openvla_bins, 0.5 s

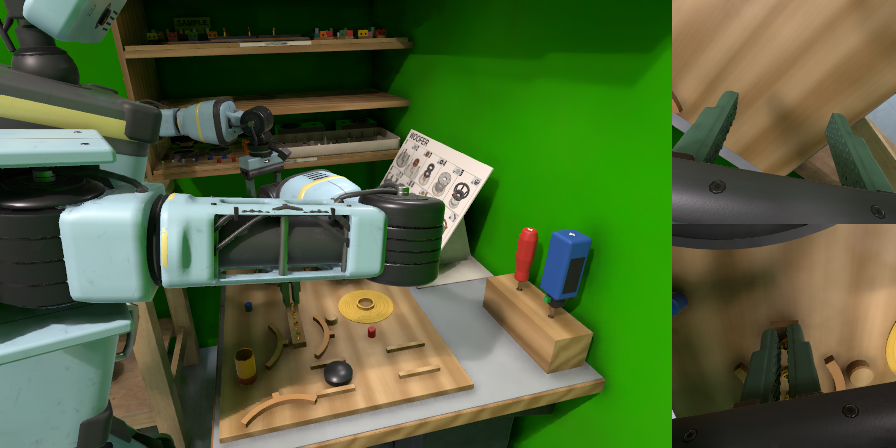R -90 148 789, 3 91 42, 92 -18 34, 8. L -195 -76 1104, 3 91 42, -73 31 -61, 72. Base. Camera 505, -3 -91 -42

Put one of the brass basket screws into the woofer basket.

126 92 112 128 126 127 0 128 128 128 128 128 128 166 128 128 128
